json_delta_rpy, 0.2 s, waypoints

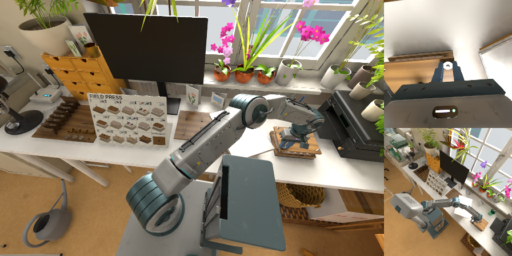R -480 -407 84, 0 0 -100, 100 6 0, 21. Base. Head -80 53. Camera -64 77 774, 10 -60 -79, -99 -17 0

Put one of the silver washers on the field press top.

{"arm": {"position": {"x": -0.1, "y": -0.9, "z": 0.0}, "rotation": {"roll": -0.1, "pitch": 0.0, "yaw": 0.0}, "grip": 0.32}, "base": {"forward": 0.1, "left": 0.0, "turn_left": 0.0}, "head": {"pan": 0.2, "tilt": 0.0}}
